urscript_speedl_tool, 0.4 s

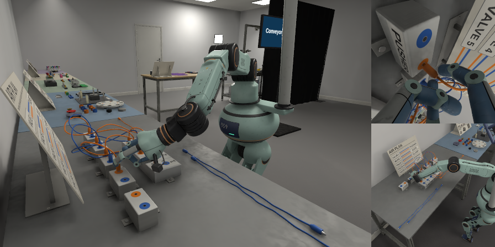R -190 311 599, -84 55 1, -55 -84 2, 26, tips 0 29 103, 15 8 146, -15 8 147. Base. Camera 390, 0 30 95, 100 -1 0

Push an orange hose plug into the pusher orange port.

speedl(in_tool([0.001, 0.001, -0.002, 0.00, 0.00, 0.00]), a=5)
rq_move(234)
set_thumb([0.000, 0.000, 0.000])
set_index([-0.053, -0.029, -0.032])
set_middle([0.053, -0.029, -0.032])
set_base([0.000, 0.000, 0.000])
